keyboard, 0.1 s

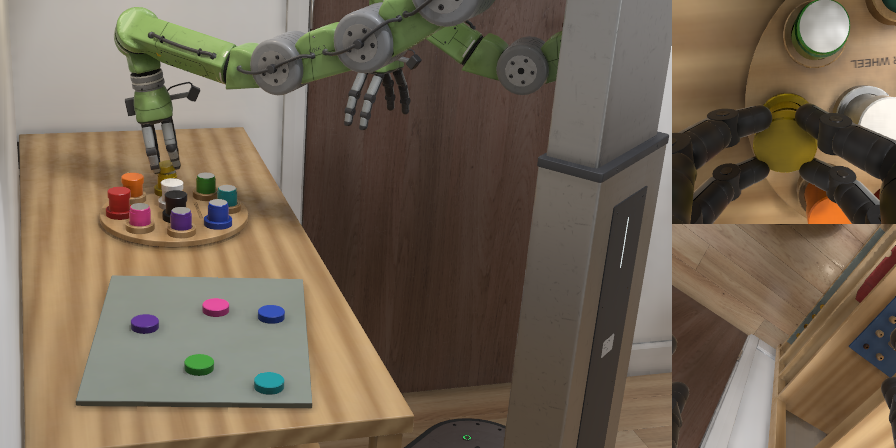R 118 662 2167, 0 100 0, -60 0 -80, 126, tips 18 -74 147, 18 74 147, -18 74 147, -18 -74 147. L -286 729 2003, 19 98 1, 14 -2 -99, 13, tips 20 14 144, 18 -15 145, -18 -17 145, -18 18 145. Base. Camera 802, 2 39 92, 100 -5 0

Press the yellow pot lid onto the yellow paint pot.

L> a1 f2 x13
